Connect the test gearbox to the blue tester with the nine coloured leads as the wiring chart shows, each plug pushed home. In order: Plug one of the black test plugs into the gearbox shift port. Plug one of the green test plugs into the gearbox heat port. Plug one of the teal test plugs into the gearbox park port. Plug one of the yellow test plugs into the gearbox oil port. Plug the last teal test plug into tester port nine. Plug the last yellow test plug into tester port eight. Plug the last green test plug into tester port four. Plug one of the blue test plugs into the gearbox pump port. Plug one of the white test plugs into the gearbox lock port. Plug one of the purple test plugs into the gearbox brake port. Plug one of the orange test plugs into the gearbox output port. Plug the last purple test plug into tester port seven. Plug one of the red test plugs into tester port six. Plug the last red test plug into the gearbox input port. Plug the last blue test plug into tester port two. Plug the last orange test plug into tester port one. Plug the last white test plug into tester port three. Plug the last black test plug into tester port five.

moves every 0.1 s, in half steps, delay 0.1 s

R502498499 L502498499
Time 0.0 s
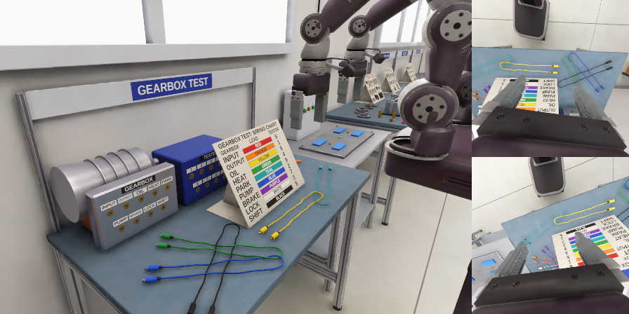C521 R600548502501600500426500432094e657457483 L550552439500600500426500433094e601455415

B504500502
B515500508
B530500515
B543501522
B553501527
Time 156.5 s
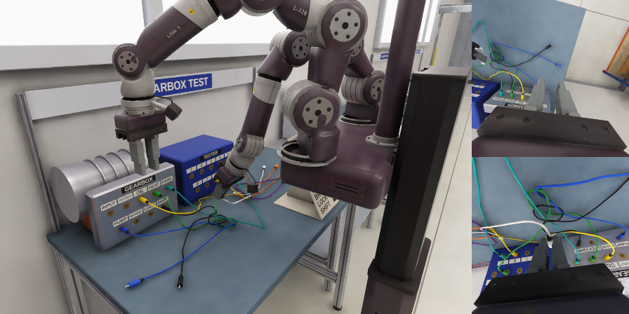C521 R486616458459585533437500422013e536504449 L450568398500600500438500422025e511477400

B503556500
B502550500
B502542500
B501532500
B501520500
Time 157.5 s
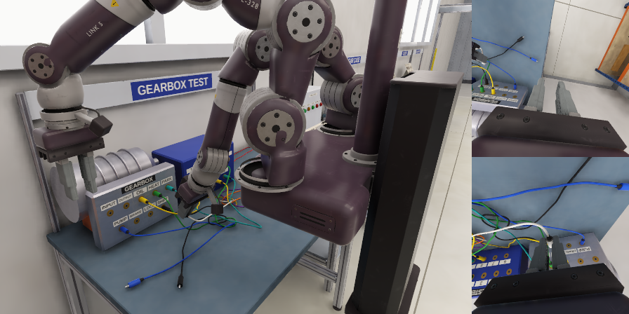C521 R465616434459585533437500422013e515504425 L429567374500600500438500422025e490477375

hold
L502500499
hold
hold
hold
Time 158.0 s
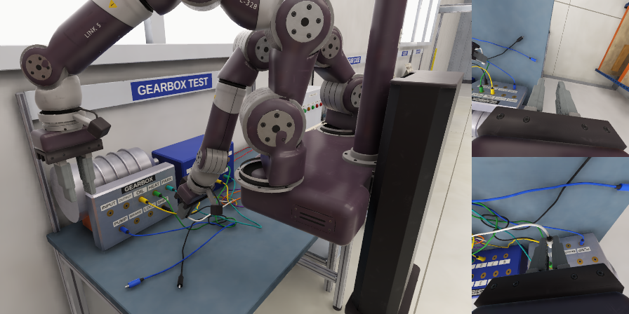C521 R464616433459585533437500422013e515504425 L429568373500600500438500422025e490477375

hold
hold
hold
hold
hold
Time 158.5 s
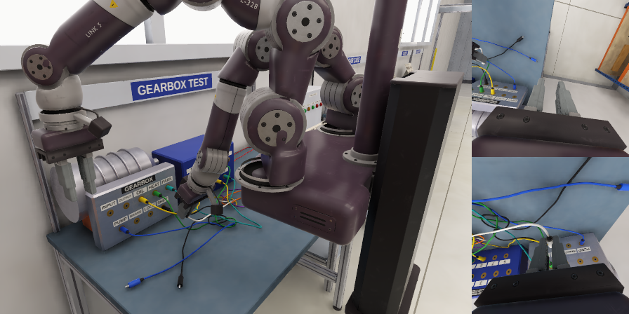C521 R464616433459585533437500422013e515504425 L429568373500600500438500422025e490477375

hold
hold
hold
R498494504
R475474523
R448454541
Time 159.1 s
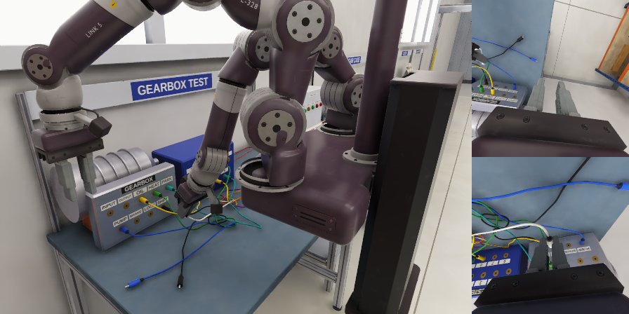C521 R462614435459585533438500422013e514503426 L429568373500600500438500422025e490477375

R431452555
R427464555
R434494549
R449526538
R471560521
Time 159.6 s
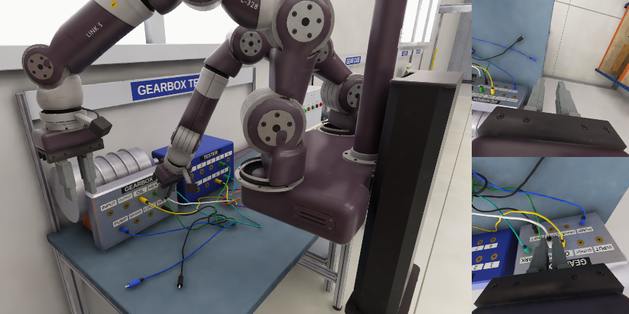C521 R445610448460586533437501422013e507504436 L429568373500600500438500422025e490477375

R491580507
R503560500
hold
hold
R504500499
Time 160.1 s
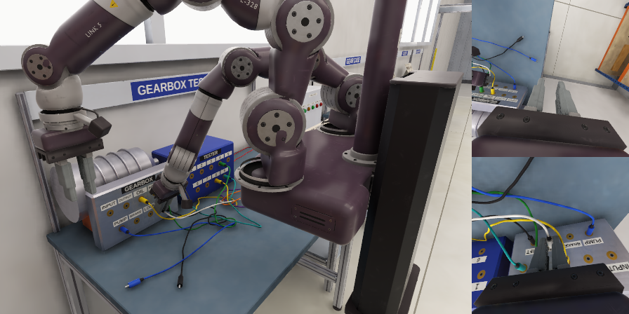C521 R443621448459585533437500422013e505514436 L429568373500600500438500422025e490477375

hold
R503500500
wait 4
R504498502
hold
hold
